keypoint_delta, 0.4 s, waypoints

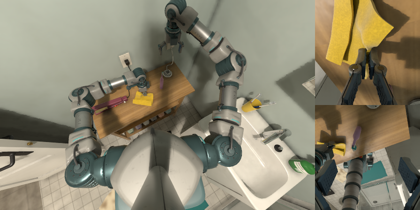R 71 511 510, 0 100 0, 99 0 14, 96. L -94 797 396, 6 100 -6, -16 7 98, 3. Base. Head -8 69. Camera 1666, 0 93 36, 100 0 0

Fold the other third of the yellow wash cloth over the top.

R501500500499500500499500500 L500498496498500510498501501
